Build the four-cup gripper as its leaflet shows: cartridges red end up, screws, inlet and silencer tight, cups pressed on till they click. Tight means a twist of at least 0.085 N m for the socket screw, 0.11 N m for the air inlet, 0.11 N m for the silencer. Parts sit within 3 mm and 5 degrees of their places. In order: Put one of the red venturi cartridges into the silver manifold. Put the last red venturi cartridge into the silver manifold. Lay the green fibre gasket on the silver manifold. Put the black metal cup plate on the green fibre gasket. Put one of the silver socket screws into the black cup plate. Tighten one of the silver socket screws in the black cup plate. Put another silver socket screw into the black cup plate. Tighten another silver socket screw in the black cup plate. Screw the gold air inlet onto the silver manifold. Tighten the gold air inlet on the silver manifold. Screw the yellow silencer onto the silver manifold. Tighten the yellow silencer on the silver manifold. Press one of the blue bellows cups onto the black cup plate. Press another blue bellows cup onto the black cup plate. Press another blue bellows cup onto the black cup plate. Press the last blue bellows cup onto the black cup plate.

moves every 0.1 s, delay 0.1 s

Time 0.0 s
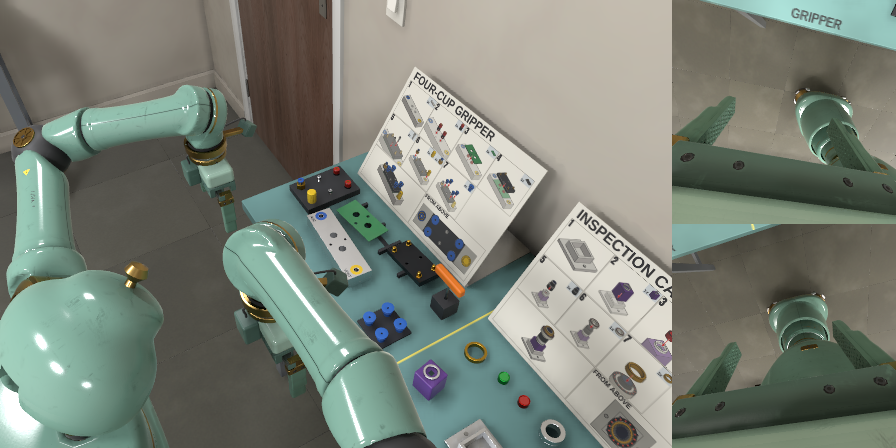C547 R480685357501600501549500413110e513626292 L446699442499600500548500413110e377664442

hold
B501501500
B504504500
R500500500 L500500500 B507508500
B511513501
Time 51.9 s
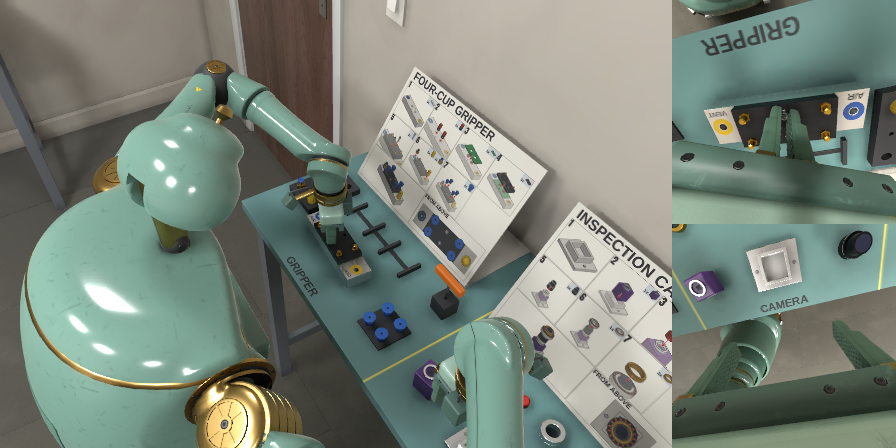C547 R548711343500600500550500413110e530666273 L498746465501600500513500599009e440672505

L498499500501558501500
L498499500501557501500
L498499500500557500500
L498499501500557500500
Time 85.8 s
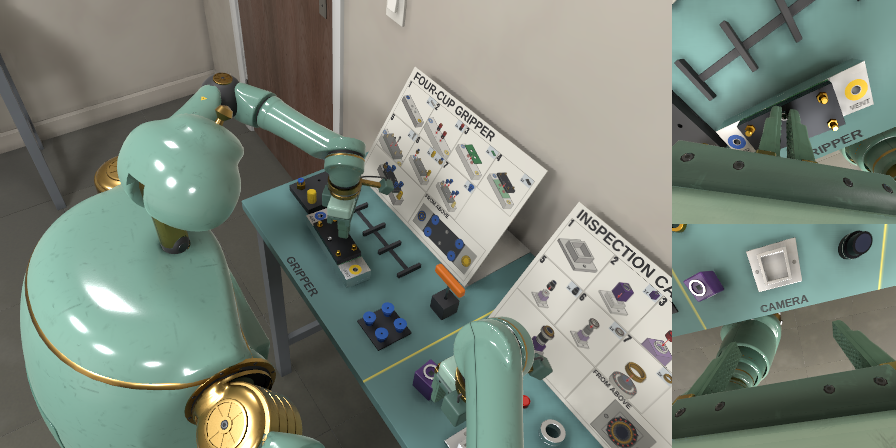C547 R547710343500600500550500413110e530666273 L505746469500600500454500411009e443679504

L499500500500559500500
L499500500501560500500
L499500500501561500500
L499500499501561500500e504487498
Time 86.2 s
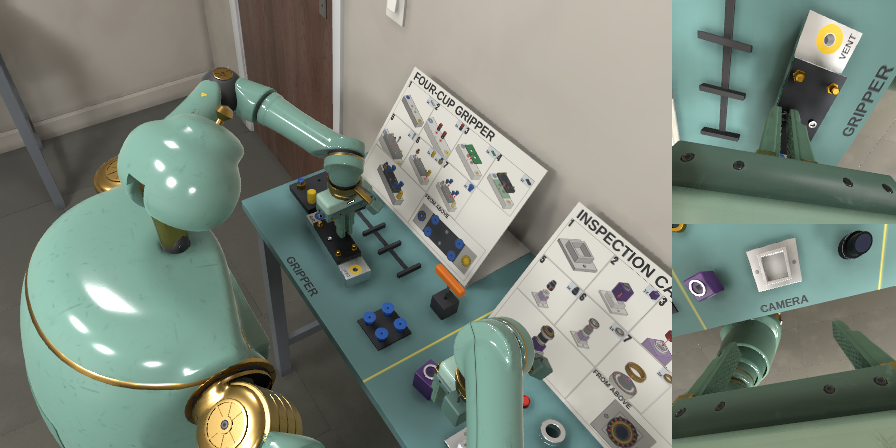C547 R547711343500600500550500413110e530666273 L505746469501600500406501467009e443675504

L499500499500561501500
L499500499500560501500
L499500500500560500500
L499500500500560500500
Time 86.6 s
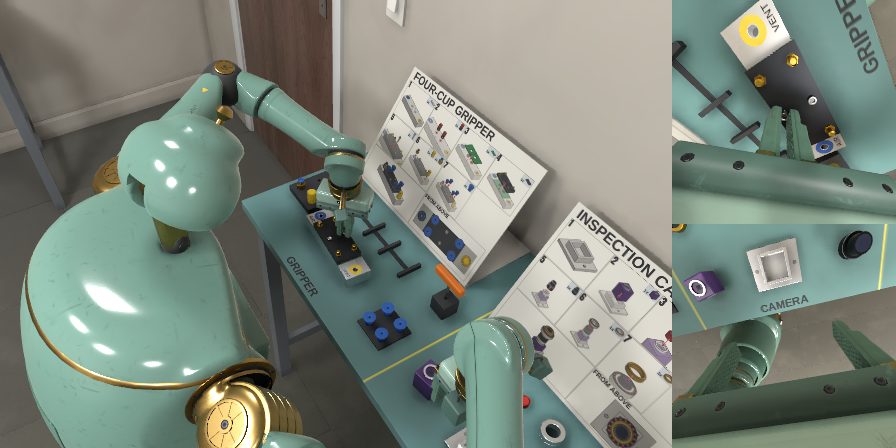C547 R548711343500600500550500413110e530667273 L505746469500600500415500552009e444670504

L499500500501560500500
L499500500501561500500e503487497
L499500500500561500500
L499500500500561500500
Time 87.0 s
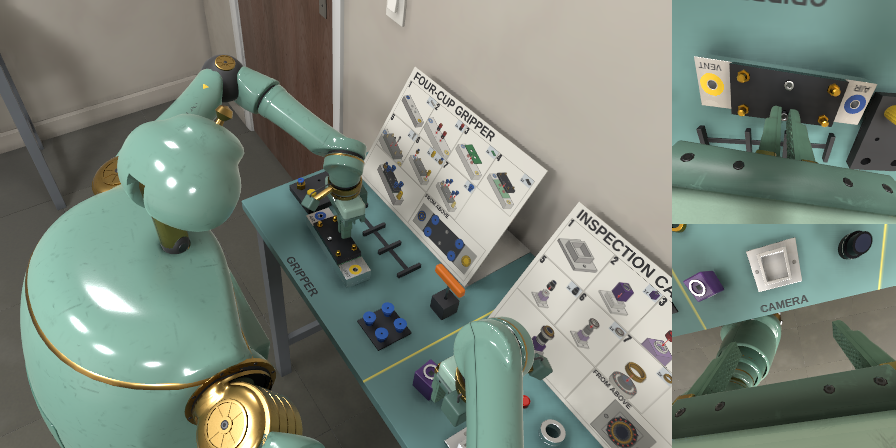C547 R547710343500600500550500413110e530666273 L505746469500600500486500599009e445666502

L499500500501561500500
L499500500501560500500
L499500500501560501500
L499500500501560501500
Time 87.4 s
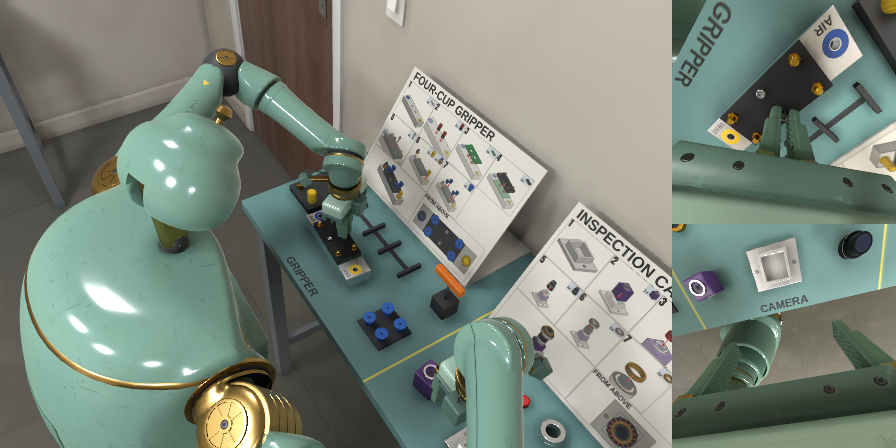C547 R547711343500600500550500413110e530666273 L505746469501600500567500574009e446663502

L499500500500561500500
L499500500500561500500
L499499500500561500500
L499499500501561501500
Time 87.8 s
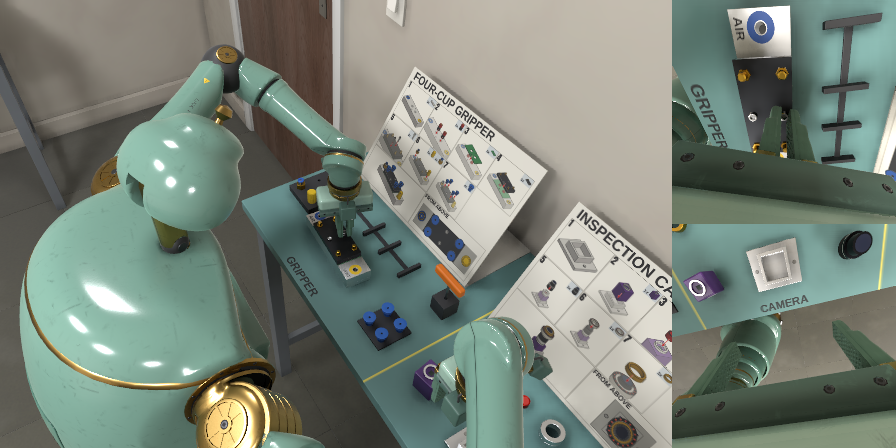C547 R547710343500600500550500413110e530666273 L505746469501600500600499495009e447661501

L499499500501560501500e504491496
L499499500501560500500
L499500500501560500500
L499499500501560500500
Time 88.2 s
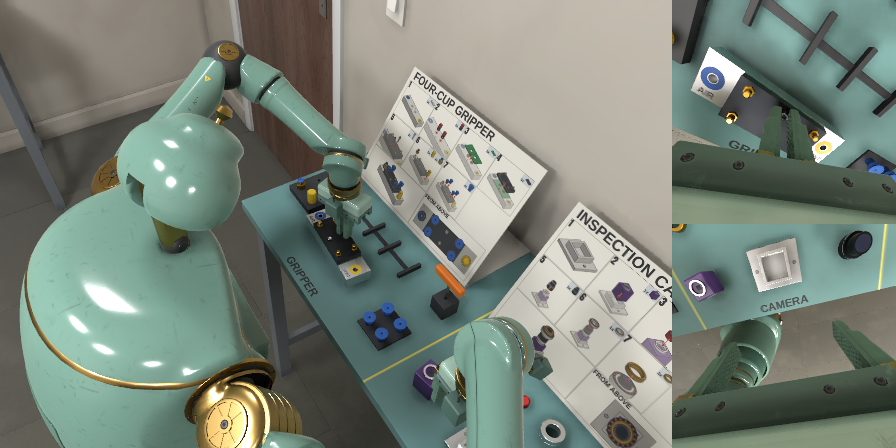C547 R547710343500600500550500413110e530666273 L505746469501600500560500420009e448658500

L499499500500561501500
L499499500501547501500
L499499500501524500500
hold
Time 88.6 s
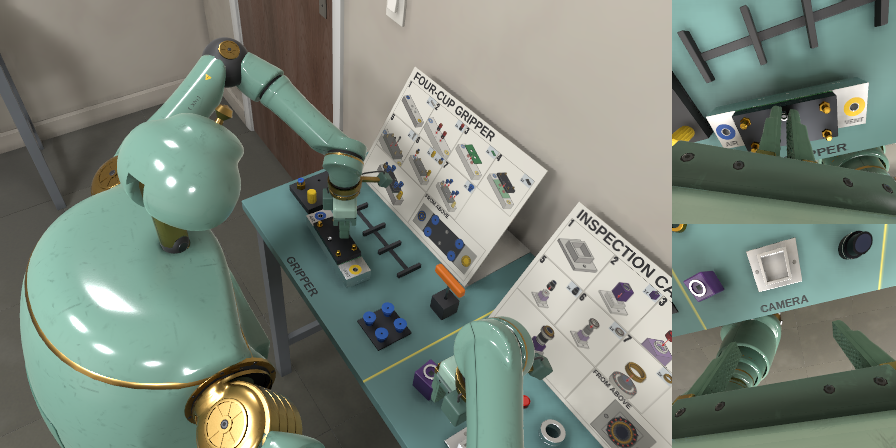C547 R548711343500600500550500413110e530666273 L505746469500600500490500400009e448656499

hold
hold
L499499500500500500510
hold
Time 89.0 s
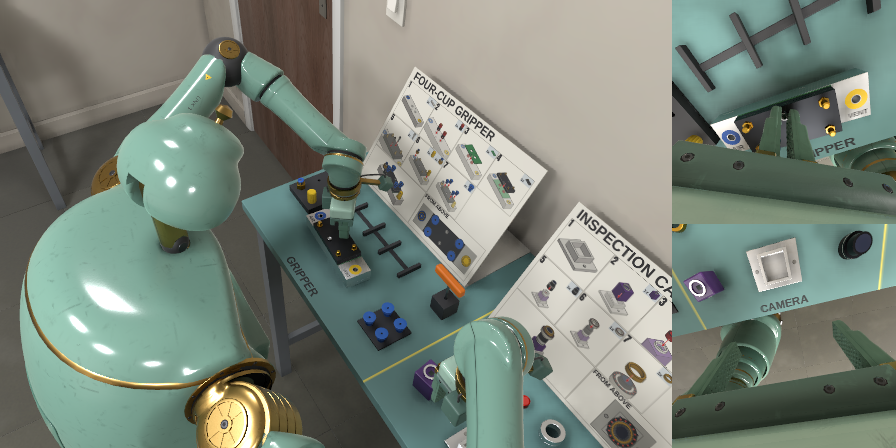C547 R548710343500600500550500413110e530666273 L505746469500600500488500401011e448656499

hold
hold
L500499500500486500500
L500499500500463500500
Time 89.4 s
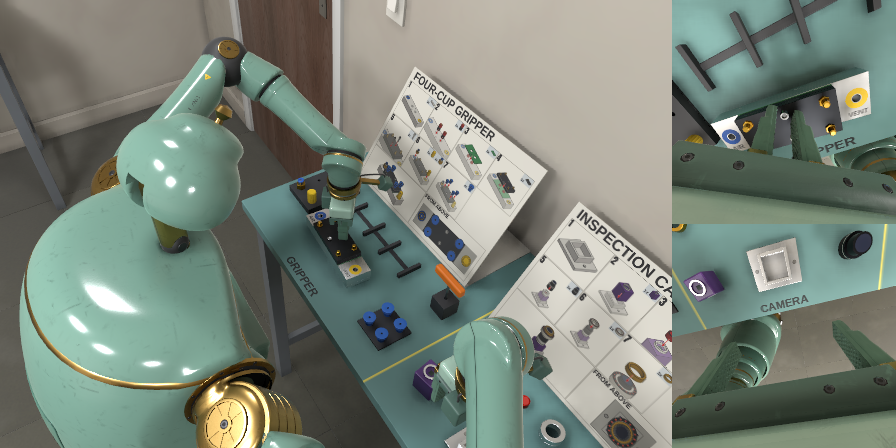C547 R547710343500600500550500413110e530666273 L505746469500600500495500400019e448656499

L500499500499446500500e501502500
L500499500499440500500
L500499500500440500500
L499499499500439500500
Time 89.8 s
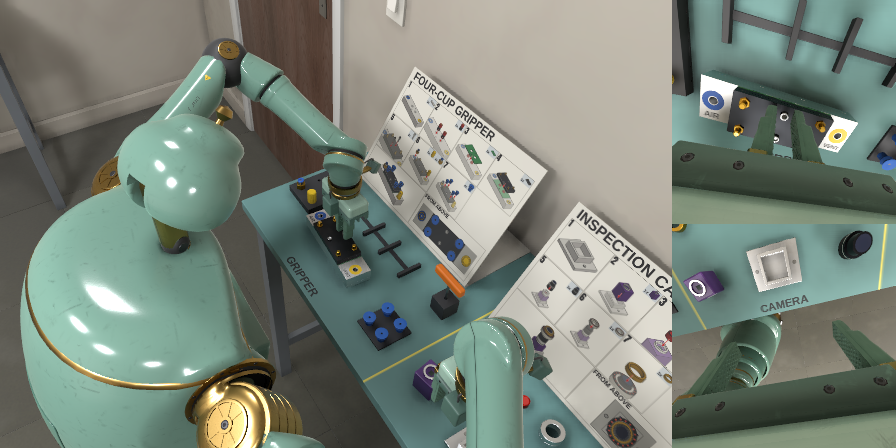C547 R547710343500600500550500413110e530667273 L505746469500600500570500428019e448658500

L499500499500440499500
L499500500500439499500
L500500500499439500500
L500499500499440500500
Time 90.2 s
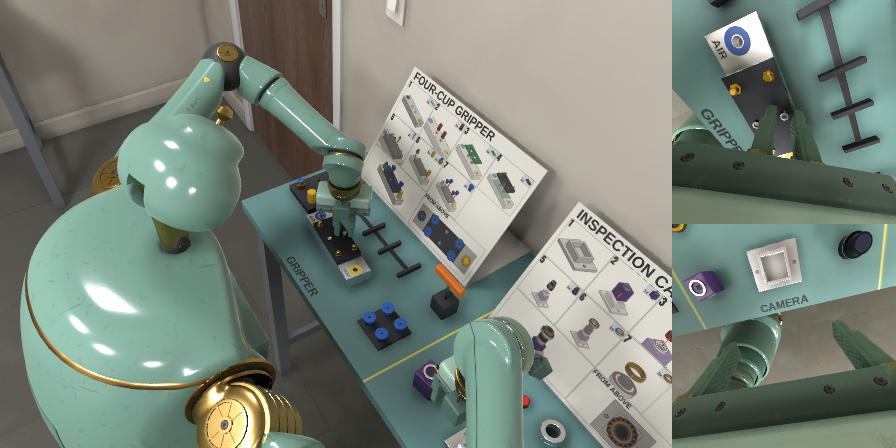C547 R547710343500600500550500413110e530667273 L505746469500600500600500508019e447661501

L500499500500440499500
L499500500500439499500
L499500500500439500500e498506502
L499500499500440500500
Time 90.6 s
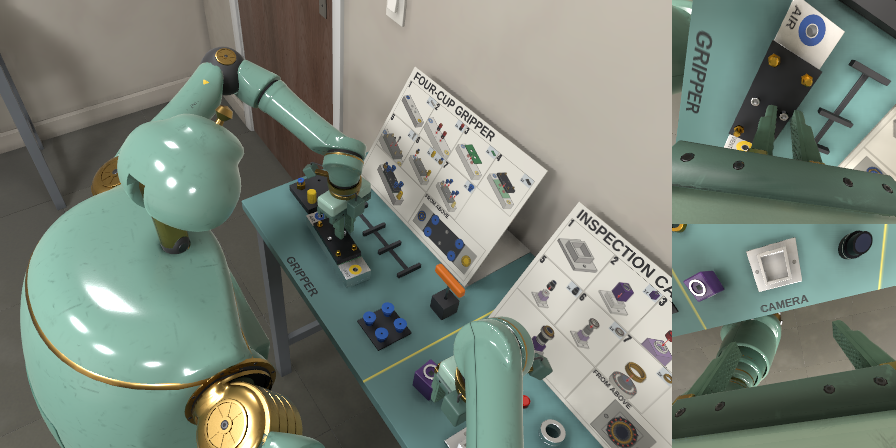C547 R547710343500600500550500413110e530666273 L505746469500600500557500582019e446664502

L500499499500440500500
L500500500500440500500
L500500501500439500500
L499500500500439499500e497506502
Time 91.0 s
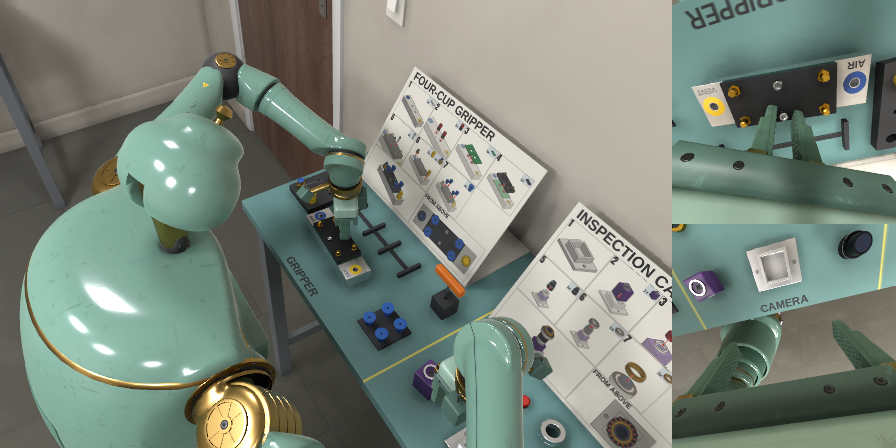C547 R547710343500600500550500413110e530666273 L505746469500600500473500596019e445667503

L499499499500440499500
L499500499500440500500
L500500500499439500500
L500500500500439500500
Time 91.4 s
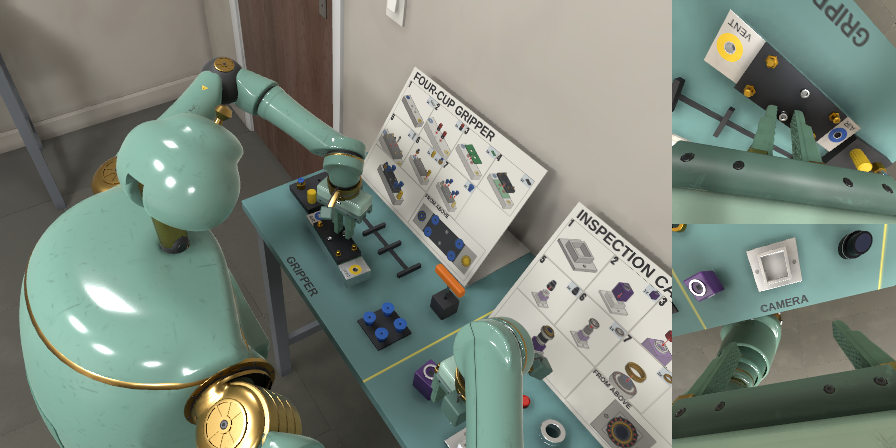C547 R547710343500600500550500413110e530666273 L505746469500600500409500541019e444671504

L499500500500440500500
L499500499500440500500
L500500500500439500500e499508501
L500500500500439500500
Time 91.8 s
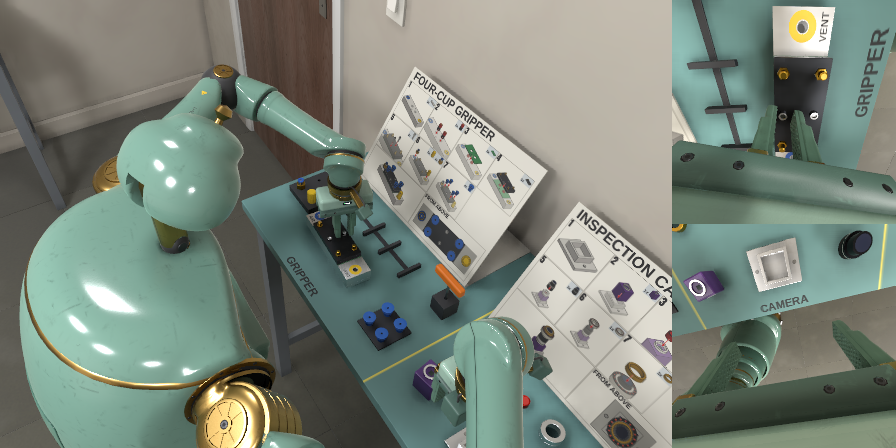C547 R547710343500600500550500413110e530666273 L505746469500600500411500455019e444675504

L500500500500440500500
L499500499500440499500
L499500500500452500500
L499500500500476500500
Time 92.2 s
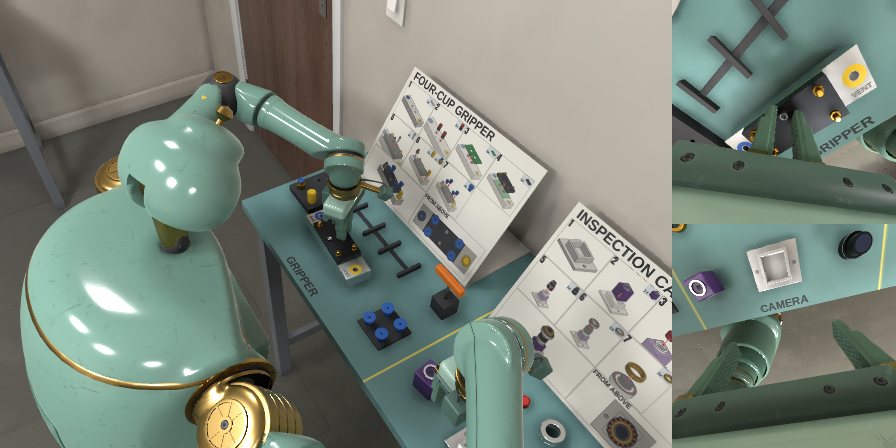C547 R547710343500600500550500413110e530667273 L505746469500600500471500404019e443680504

L500500500500494500482
hold
hold
hold
L500500500500513500500
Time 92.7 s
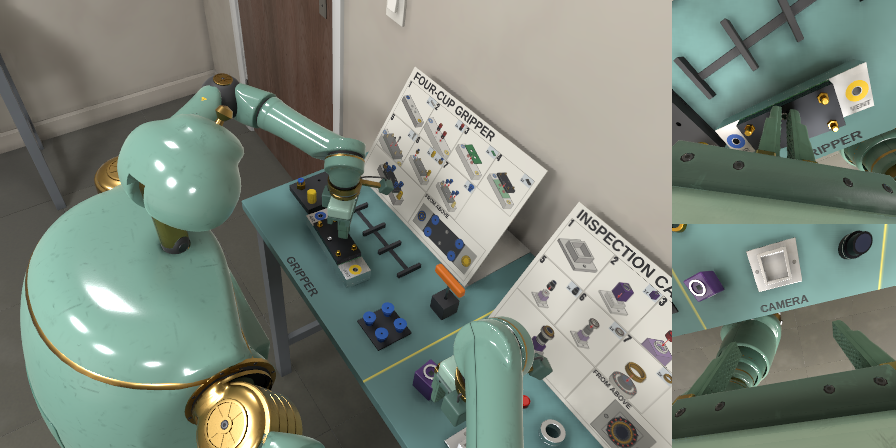C547 R547710343500600500550500413110e530667273 L505746469500600500476500403009e443680504

L500500500500536500500e501490500
L500500500500554500500
L500500499500560500500
L499500499500561500500
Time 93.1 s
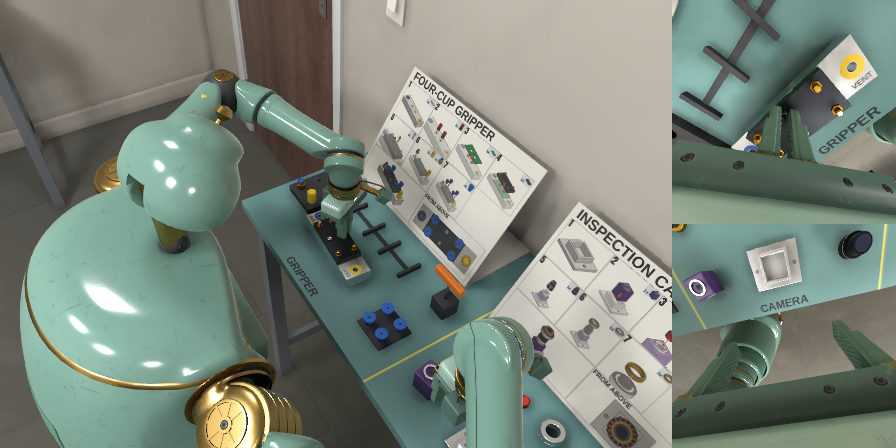C547 R547710343500600500550500413110e530667273 L505746469500600500429500430009e443676504

L499500499500561500500
L499500499501560500500
L499500499501560500500e503488498
L499500499500560500500
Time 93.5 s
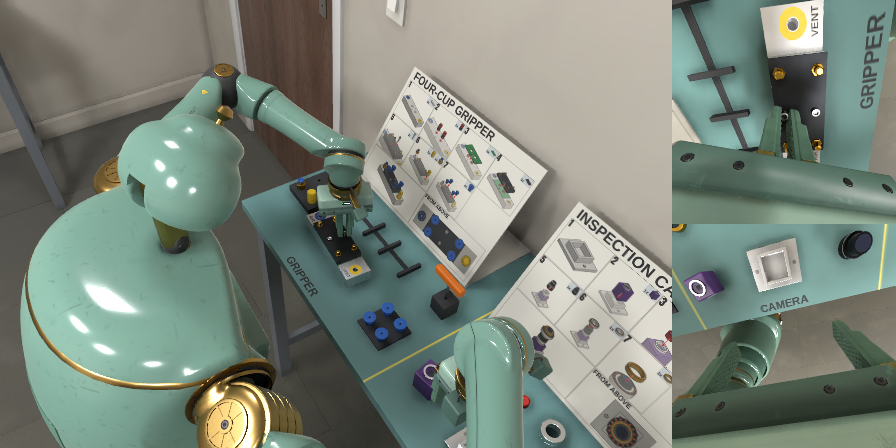C547 R547710343500600500550500413110e530666273 L505746469500600501401500511009e444672504

L499500499500560501500
L499500499500561501500
L499500499500561500500
L498500499500560500500
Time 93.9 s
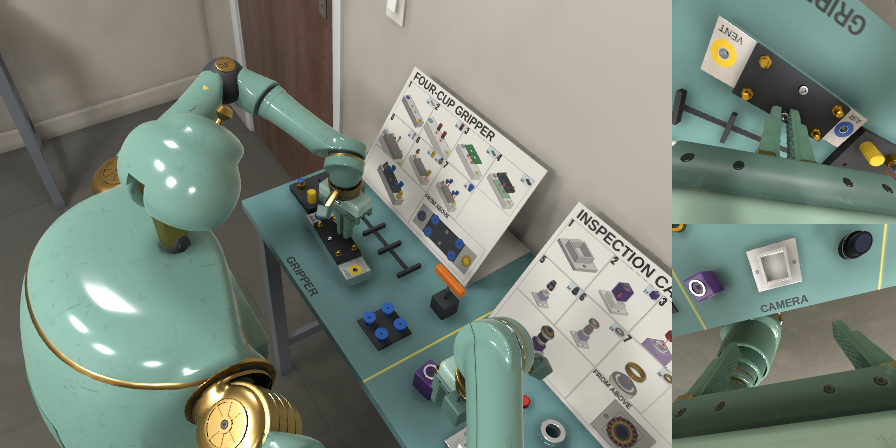C547 R547711343500600500550500413110e530666273 L505746469500600500445500584009e445668503

L498500500500560500500e503488497
L498500500501560500500
L498500500501560500500
L498500500501561501500
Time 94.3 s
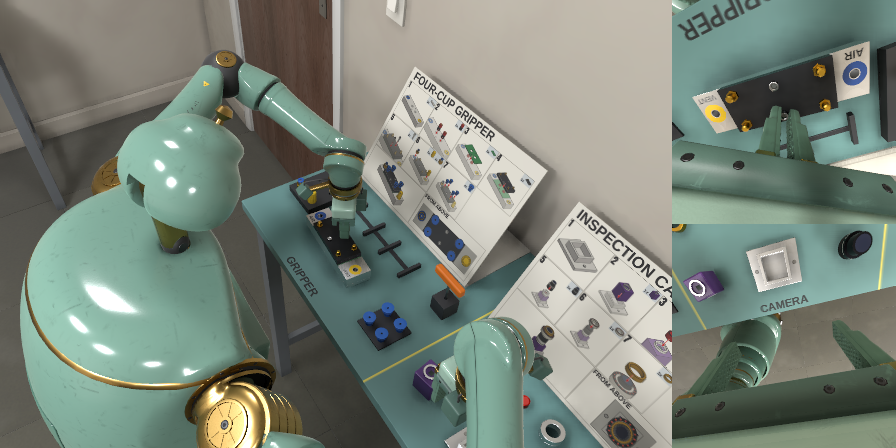C547 R548711343500600500550500413110e530666273 L505746469501600500529499596009e446664502

L498499500501561501500
L498499500501560501500
L499499500500560501500
L499499501500561501500
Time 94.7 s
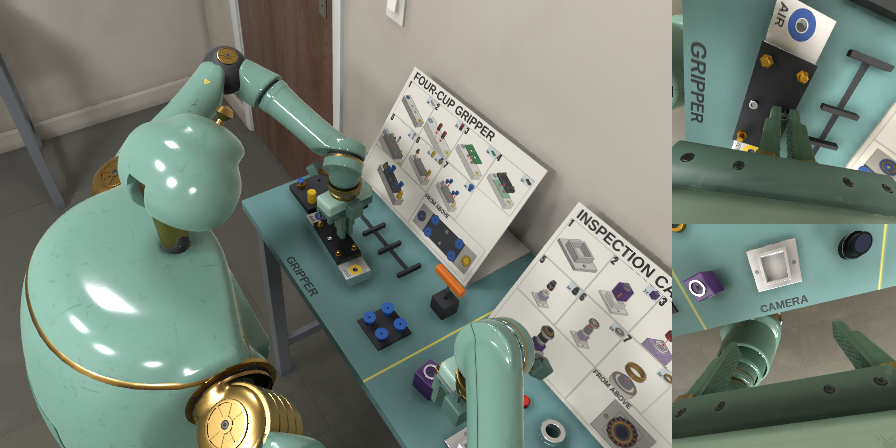C547 R548711343500600500550500413110e530666273 L505746469500600500592499538009e447661501

L499499501501560500500
L499499501501561500500
L499499501501560500500
L499499501501560500500
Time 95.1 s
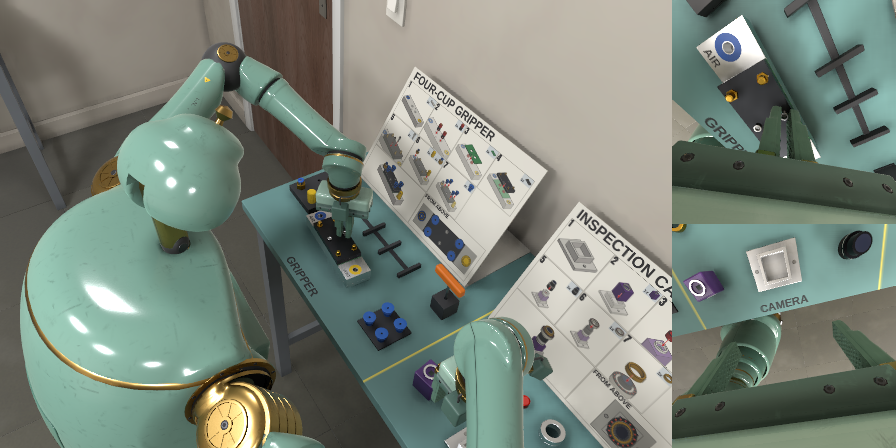C547 R547710343500600500550500413110e530666273 L505746469500600500588500453009e447659500

L499499501501560500500e503491496
L499499501501561501500
L500499501501561501500
L500499500501547500500
